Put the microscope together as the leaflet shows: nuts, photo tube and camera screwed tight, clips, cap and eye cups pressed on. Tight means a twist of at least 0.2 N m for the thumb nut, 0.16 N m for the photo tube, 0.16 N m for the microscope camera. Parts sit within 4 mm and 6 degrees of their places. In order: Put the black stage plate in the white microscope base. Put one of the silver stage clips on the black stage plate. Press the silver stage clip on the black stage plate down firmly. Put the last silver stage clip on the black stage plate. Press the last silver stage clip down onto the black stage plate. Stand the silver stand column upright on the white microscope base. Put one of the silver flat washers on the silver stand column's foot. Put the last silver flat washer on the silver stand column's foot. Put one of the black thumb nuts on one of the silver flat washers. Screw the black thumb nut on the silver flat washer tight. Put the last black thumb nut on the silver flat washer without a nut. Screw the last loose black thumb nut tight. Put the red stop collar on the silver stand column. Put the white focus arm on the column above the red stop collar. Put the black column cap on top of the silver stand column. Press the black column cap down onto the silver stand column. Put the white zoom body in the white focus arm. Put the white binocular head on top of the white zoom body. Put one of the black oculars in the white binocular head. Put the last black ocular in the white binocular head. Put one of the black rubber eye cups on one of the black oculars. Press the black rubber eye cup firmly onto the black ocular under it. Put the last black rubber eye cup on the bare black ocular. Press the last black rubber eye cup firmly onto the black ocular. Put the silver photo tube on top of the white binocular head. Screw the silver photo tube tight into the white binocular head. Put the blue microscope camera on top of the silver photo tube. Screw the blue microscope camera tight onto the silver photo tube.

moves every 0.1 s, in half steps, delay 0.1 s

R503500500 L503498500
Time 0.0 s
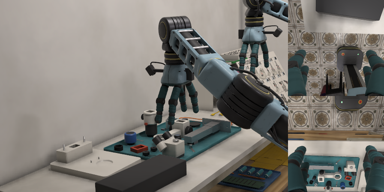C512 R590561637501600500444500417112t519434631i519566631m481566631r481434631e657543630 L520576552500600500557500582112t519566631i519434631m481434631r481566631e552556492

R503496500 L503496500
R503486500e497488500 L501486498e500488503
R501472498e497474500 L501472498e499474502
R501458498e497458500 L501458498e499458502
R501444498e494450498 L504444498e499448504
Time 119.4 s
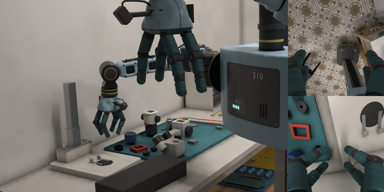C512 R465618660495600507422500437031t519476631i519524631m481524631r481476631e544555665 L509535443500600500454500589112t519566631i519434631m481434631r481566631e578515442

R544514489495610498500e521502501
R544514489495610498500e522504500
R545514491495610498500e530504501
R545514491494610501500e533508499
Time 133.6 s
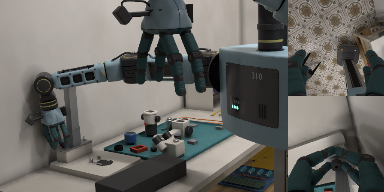C512 R422620637511599507445500583000t519493627i519504626m481518631r481484631e492557636 L509535443500600500454500589112t519566631i519434631m481434631r481566631e578515442

Rt500504498i500493497m500477490
hold
R504496498500500500500r500519492
Ri500493497m500478491
hold
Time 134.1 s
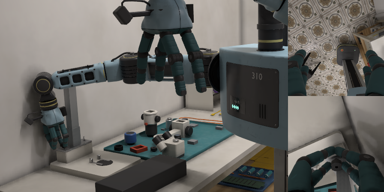C512 R422620637511599507448500586000t519492627i519504626m481518631r481484631e492557636 L509535443500600500454500589112t519566631i519434631m481434631r481566631e578515442

hold
R505496497500494500500t500502499i500496498m500480492r500517493
R507496496500482500500t500495501i500505501m500490496r500508496
R511496490500446500500t500487503i500516504m500501499r500496500
R515496486501406502500t500485504i500519505m500505500r500493501
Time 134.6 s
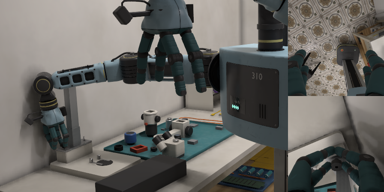C512 R422620637511599507445500584000t519491628i519505627m481519631r481483631e492557636 L509535443500600500454500589112t519566631i519434631m481434631r481566631e578515442

R522496487501378502500m500505500r500492501
R526498489500366500500m500505500
R526498494499362498500i500504500m500502500r500498500
R525498496501370497500
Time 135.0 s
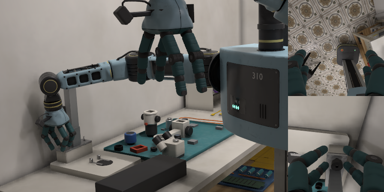C512 R424620635504599513407499537030t519476631i519522631m481524631r481476631e497556642 L510535443500600500454500589112t519566631i519434631m481434631r481566631e578515442

R518498500502406499500
hold
hold
hold
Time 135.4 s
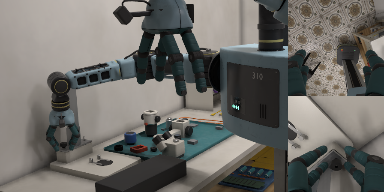C512 R427620635496599514402499479032t519476632i519524631m481525631r481476631e503556648 L510535443500600500454500589112t519566631i519434631m481434631r481566631e578515442

hold
hold
R502498499497502499500t499506499i500490500m500489500r500505500
R501498497497506499500
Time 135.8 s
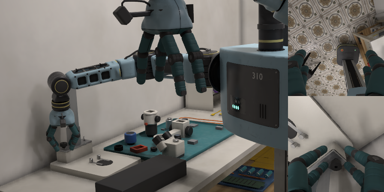C512 R427620635497599514403500477032t519476632i519524631m481524631r481476631e503556648 L509535443500600500454500589112t519566631i519434631m481434631r481566631e578515442

R499498498497512499500t500506500i500495500m500495500r500505500
R499498498500524500500t500505500i500496500m500501500r500505500
R493498499500556500500t500504500r500501500e477496480
R487498500500592500500t500504498i500491497m500488496r500509497
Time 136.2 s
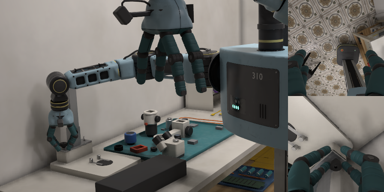C512 R426620635498599513401500486016t519484631i519516631m481520632r481481631e502556647 L509535443500600500454500589112t519566631i519434631m481434631r481566631e578515442

R481498503500620500500t500510495i500482492m500477491r500519492
R480498505501630502500t500514493i500476487m500470486r500526487
R483498511501634502500t500510495i500483490m500473487r500525488
R487496513501628502500t500506497i500490494m500474488r500523489e468502458
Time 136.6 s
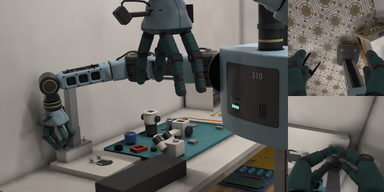C512 R423620636507599511413501550000t518491627i519503626m481517631r481483631e496556641 L509535443500600500454500589112t519566631i519434631m481434631r481566631e578515442

R494496510501592502500t500505498i500491496m500476489r500522490e476498470
R497496504501550502500i500492496
Rr500521491
Rt500505498m500477490
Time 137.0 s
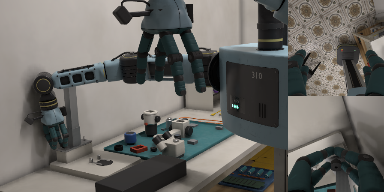C512 R421620637511599506448500585000t518491627i519503626m481517631r481483630e492556636 L509535443500600500454500589112t519566631i519434631m481434631r481566631e578514442

Rt500504498i500493496r500520491
hold
R504498496500496500500t500502499i500495498m500480492r500518493
R504498496501490497500t500496502i500505502m500490496r500508497
R508498494501464497500t500488503i500517504m500502499r500497500
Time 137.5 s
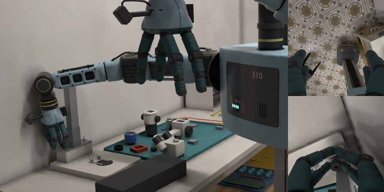C512 R421620637510599507448500585000t518490628i519503626m481517631r481483630e492556636 L509535443500600500454500589112t519566631i519434631m481434631r481566631e578514442

R513498489502424499500t500486503i500521505m500506500r500493501
R518496487500390500500i500517503m500506500r500492501
R522496487500370500500m500506500r500495501
R526498489500364500500m500502500r500498500
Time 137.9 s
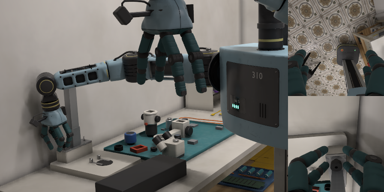C512 R423620636507599511417500555029t518477631i519522631m481523631r481477631e494556638 L509535443500600500454500589112t519566631i519434631m481434631r481566631e578514442

R526498494502362499500
R523498497502386499500
R515498499501428497500
R508498498
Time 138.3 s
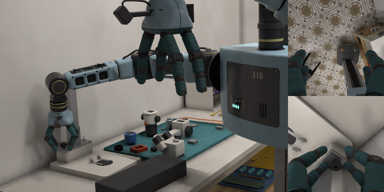C512 R426620635497599514401500485032t518476631i519524631m481525631r481476631e501556646 L510535443500600500454500589112t519566631i519434631m481434631r481566631e578514442

R504498498499490498500
hold
hold
R503498501498504501500t500506500i500494500m500494500r500505500
R504500503498506501500t500510500i500490500m500490500
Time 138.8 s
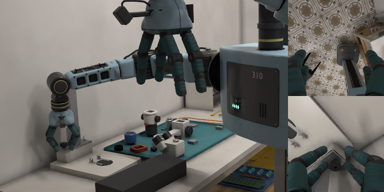C512 R426620634497599514403500477032t518476631i519524631m481525631r481476631e502556647 L509535443500600500454500589112t519566631i519434631m481434631r481566631e578514442

R503500501498512501500t500505500i500495500m500495500r500505500
R500500500498524501500t500505500i500495500m500495500r500505500
R494498501500558500500t500502499i500497499m500495498r500505499
R486500503500594500500t500509497i500486495m500484494r500515495e466498468
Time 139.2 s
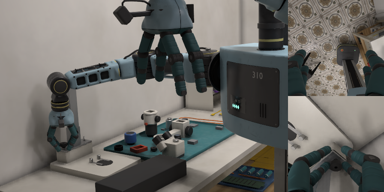C512 R426620635498599513401500483018t518484631i519517631m481519632r481480631e502556647 L509535443500600500454500589112t519566631i519434631m481434631r481566631e578514442

R482500504501620502500t500515493i500477488m500473487r500525488e459498458
R480498505501632502500t500515492i500476487m500471485r500527486
R482496509501634502500t500508496i500487493m500473487r500525488
R486496512501628502500t500505498i500491496m500476489r500522490
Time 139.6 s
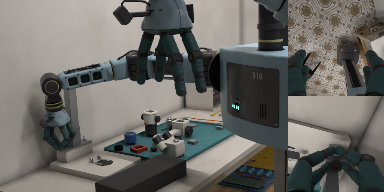C512 R424621636505599512409500542000t518493627i519504626m481517631r481483630e496556641 L509535443500600500454500589112t519566631i519434631m481434631r481566631e578515442

R491496509501590502500i500492496m500477490r500521490
R497496504501550502500t500504498i500493496m500478490r500520491
Rt500504498i500493497m500478491r500519492
R504496498i500494497m500479491
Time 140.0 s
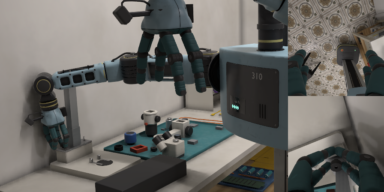C512 R422621637511599507447500585000t518493627i519504626m481518631r481483630e492557636 L509535443500600500454500589112t519566631i519434631m481434631r481566631e578515442

Rt500503498r500518492
Ri500495497m500480491
R504496498502496499500t500502499i500497498m500482492r500516493
R504494498502488499500t500495502i500506502m500491497r500507497
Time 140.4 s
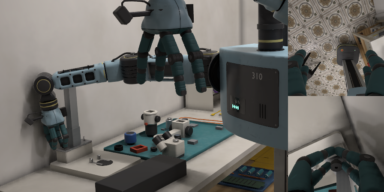C512 R422621638511599507449500586000t518492627i519504626m481518631r481483630e492557636 L509535443500600500454500589112t519566631i519434631m481434631r481566631e578515442

R506494495502462499500t500487504i500516505m500502500r500497500
R511494490500424500500t500485504i500519505m500506501r500493501
R518494487500390500500t500489502m500507500r500493500
R522496487499370498500m500506500r500495500
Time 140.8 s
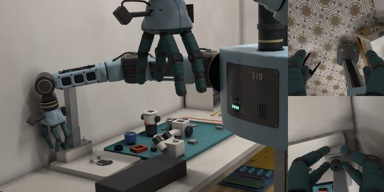C512 R422620636509599510428499569024t518479631i519519630m481521631r481479631e493557637 L509535443500600500454500589112t519566631i519434631m481434631r481566631e578515442

R524498490501364497500m500502500r500498500
R527498495501362497500
R524498499502386499500
R517498498500428500500
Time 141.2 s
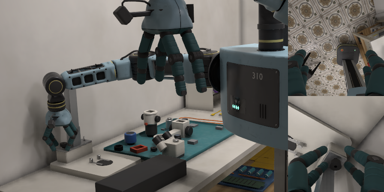C512 R425620635499599514400500498032t518476631i519524631m481525631r481475631e499556644 L509535443500600500454500589112t519566631i519434631m481434631r481566631e578515442

R508498498
hold
hold
hold
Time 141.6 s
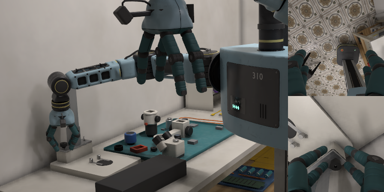C512 R426620635496599514403500477032t518476631i519524631m481525631r481475631e503556648 L509535443500600500454500589112t519566631i519434631m481434631r481566631e578515442

R503500501499502498500t500505500i500495500m500494500r500506500
R503500501499506498500m500490500r500511500
R500500500499512498500t500505500i500495500m500495500r500507500e490494494
R499500498500524500500t500505500i500495500m500494500r500500499
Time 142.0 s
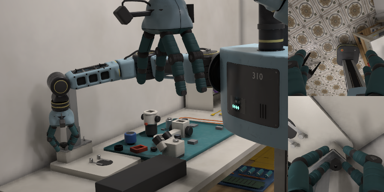C512 R426620635497599513402500478024t518480631i519520631m481519631r481481631e502556647 L509535443500600500454500589112t519566631i519434631m481434631r481566631e578515442

R491500500500558500500t500505500i500495500m500499500r500499500
R485500501500594500500t500502499i500496499m500494498r500506498
R482500505500620500500t500508497i500487495m500484494r500518495
R480498505501630502500t500513494i500479490m500474488r500527489
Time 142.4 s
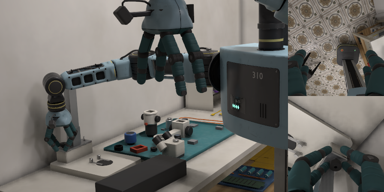C512 R425621635503599513401501514014t518485631i519515631m481518631r481480631e499556644 L509535443500600500454500589112t519566631i519434631m481434631r481566631e578514442

R482498509501634502500t500514493i500479488m500473486r500529486e462502452
R484498513501628502500t500507496i500488493m500475488r500527488e465498453
R491496509501592502500t500504498i500494497m500478490r500523490e479498468
R496496504t500503499i500495498m500480491r500522491
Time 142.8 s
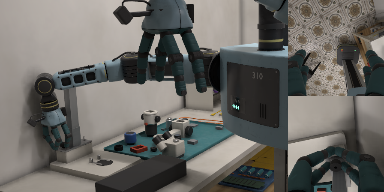C512 R422621637511599507438501578000t518493627i519504626m481516631r481482631e493557636 L509535443500600500454500589112t519566631i519434631m481434631r481566631e578515442

Rt500503499r500521491
Rt500503499i500495498
Rt500503499i500496498m500481492
Rt500502499r500520492
R501496497501496502500t500501499i500498499m500483493r500518493
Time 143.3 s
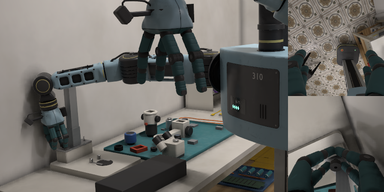C512 R422621638512599506449501586000t518492628i519504626m481517631r481482631e491557635 L510535443500600500454500589112t519566631i519434631m481434631r481566631e578515442

R502496495501488502500t500494502i500506502m500493497r500509497
R506496490501462502500t500487503i500516504m500503499r500498499
R511496486501422502500t500486503i500519505m500507500r500494500
R517496485501388502500t500490502m500507500r500494500
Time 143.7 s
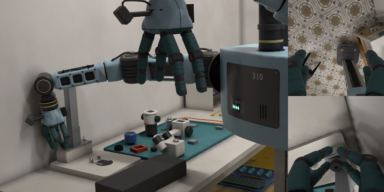C512 R422621637510599508440500580014t518483630i519513629m481519631r481481631e492556635 L509535443500600500454500589112t519566631i519434631m481434631r481566631e578515442

R522498487500368500500m500506500r500495500
R527498491500362500500m500502500r500498500
R527498495500362500500
R523498497500386500500m500499500
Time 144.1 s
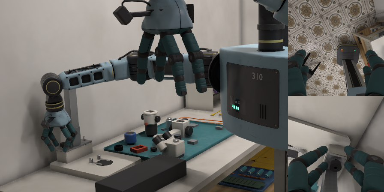C512 R424621635501599513402499518031t518476631i519524631m481525631r481476631e498556643 L509535443500600500454500589112t519566631i519434631m481434631r481566631e578515442

R515498499500428500500
hold
hold
hold
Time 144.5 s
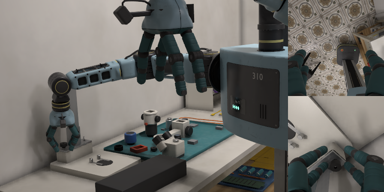C512 R426621635496599513403499477031t518476631i519524631m481524631r481476631e503556648 L509535443500600500454500589112t519566631i519434631m481434631r481566631e578515442

hold
R502496499501504497500t500506500i500494500m500494500r500506500
R502494499503508496500m500490500r500510500
R500494500501514497500t500506500i500494500m500495500r500505500
R497494499502524499500t500505500i500494500m500495500r500499500
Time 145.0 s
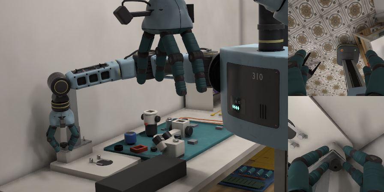C512 R426620635497599513402500478024t518481631i519520631m481520631r481479631e502556647 L509535443500600500454500589112t519566631i519434631m481434631r481566631e578515442

R490496498500558500500t500503499i500495498m500495498r500506498
R486496498500592500500t500509496i500485494m500484494r500517494e464498464
R483496502500620500500t500514493i500477488m500475488r500528488e457496454
R480496505501630502500t500514493i500479489m500474487r500529487
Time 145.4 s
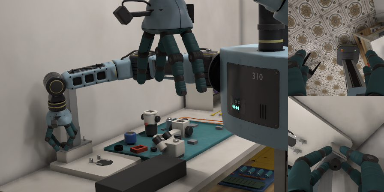C512 R425620635502599513400501506010t518487630i519513630m481518631r481480631e499556644 L509535443500600500454500589112t519566631i519434631m481434631r481566631e578515442

R483496511501634502500t500508496i500488493r500527487
R486496512501626502500t500506497i500491495m500476488r500526488
R491494509501590502500t500505498i500492496m500477490r500525489
R497496504503550501500r500524489
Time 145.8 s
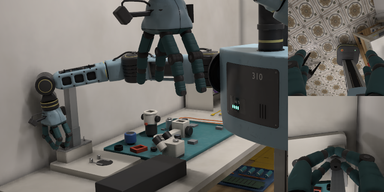C512 R422620637511599508431501573000t518493627i519504626m481517631r481482631e493557636 L509535443500600500454500589112t519566631i519434631m481434631r481566631e578515442

Rm500478490
Rt500505498i500493496r500523490
Rt500504498m500478490
Rr500522490
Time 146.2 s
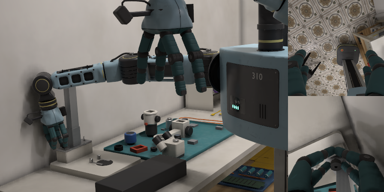C512 R421620638512599507449500586000t518492627i519504626m481517631r481482631e491557634 L509535443500600500454500589112t519566631i519434631m481434631r481566631e578515442

R503496496500494500500t500502499i500496498m500481492r500520492
R504498496501488502500t500495501i500505502m500491496r500510496
R507498492501462502500t500487503i500516504m500502499r500499499
R512498487501424502500t500485503i500519505m500506500r500494500
R518500487500390500500m500506500r500493500
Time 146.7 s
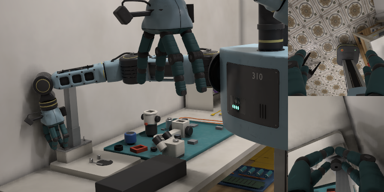C512 R422620637511599508443500582005t518487629i519508628m481519631r481482631e492557635 L509535443500600500454500589112t519566631i519434631m481434631r481566631e578515442

R523500488500370500500t500495501i500509502e531492545
R526498494499364498500r500498501e538492544
R527496495499362498500m500501500e540492545
R523498497499386498500r500501500
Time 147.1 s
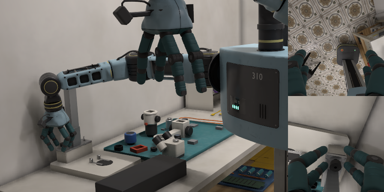C512 R424620635503599513404499528031t518476631i519523631m481524631r481475631e497556642 L509535443500600500454500589112t519566631i519434631m481434631r481566631e578515442

R515498499500428500500
Rm500499500
hold
hold
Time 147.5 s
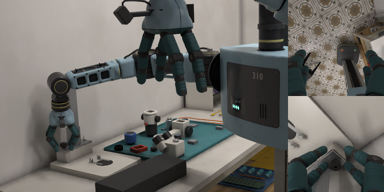C512 R426620635496599513403500478032t518476631i519524631m481525631r481476631e502556647 L510535443500600500454500589112t519566631i519434631m481434631r481566631e578515442

hold
R504496498502502499500t500506500i500495500m500495500r500505500
R502496499502506499500t500510500m500490500
R502496499500512500500t500505500i500495500m500494500r500505500
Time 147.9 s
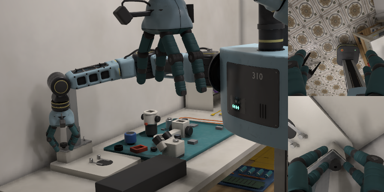C512 R426620635497599514403500477027t518479631i519522631m481522631r481478631e502556647 L509535443500600500454500589112t519566631i519434631m481434631r481566631e578515442

R498498501500524500500t500505500i500495500m500496500r500505500
R494498501500558500500i500495500m500501500r500500499
R486498503500594500500t500505498i500492497m500491497r500509497
R481498503500620500500t500511495i500482492m500480492r500520492
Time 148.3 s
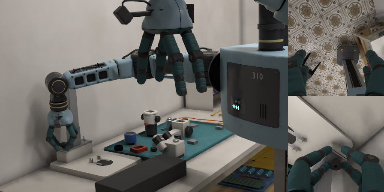C512 R426620635500599514400500498015t518486631i519516631m481519631r481480631e501556646 L510535443500600500454500589112t519566631i519434631m481434631r481566631e578515442

R481498507500630500500t500516492i500476487m500472486r500528487
R483498511501632502500t500512494i500482490m500474487r500526487
R486498512501626502500t500506497i500490495m500476489r500524489
R491498509501590502500t500505498i500492496m500478490r500522490
